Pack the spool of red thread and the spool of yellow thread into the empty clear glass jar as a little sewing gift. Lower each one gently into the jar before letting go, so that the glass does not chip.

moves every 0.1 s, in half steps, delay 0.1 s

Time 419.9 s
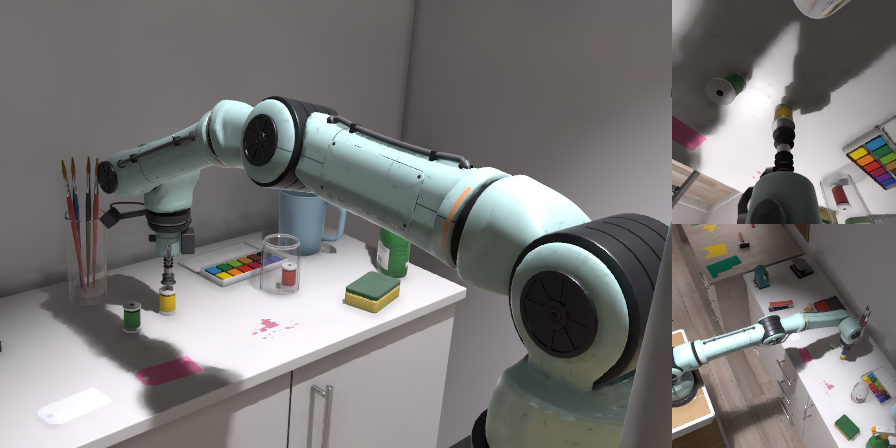C520 R440645553500600500476500597000e490563480

R501508499
R501504499
hold
hold
R500480497
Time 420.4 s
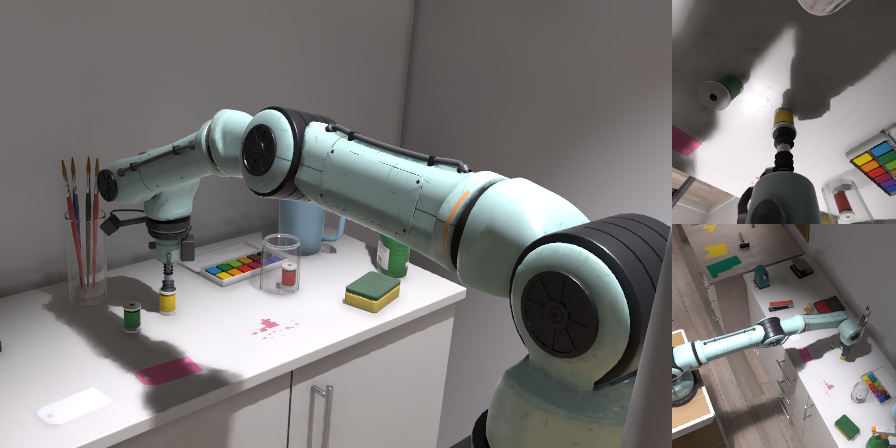C520 R440647553500600500476500597000e490566480

R501454499
R503424500
R507406502
R517400509
R529404516
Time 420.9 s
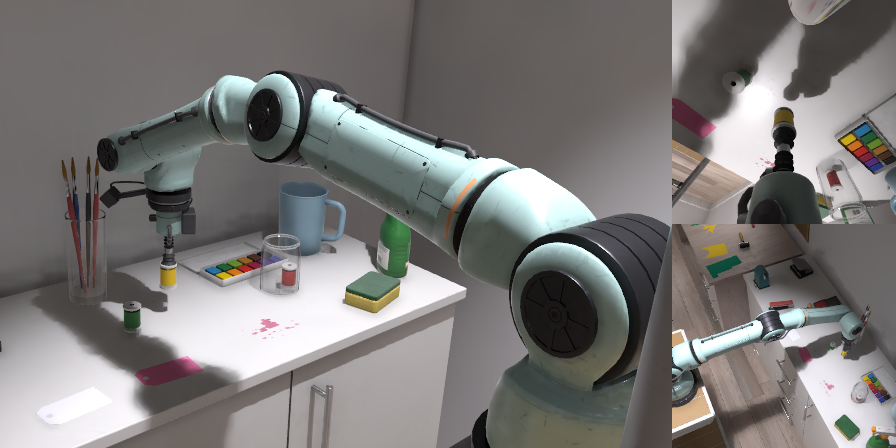C520 R440635553500600500476500597000e492553480

R547418530
R565436543
R578460550
R583480553
R586492556
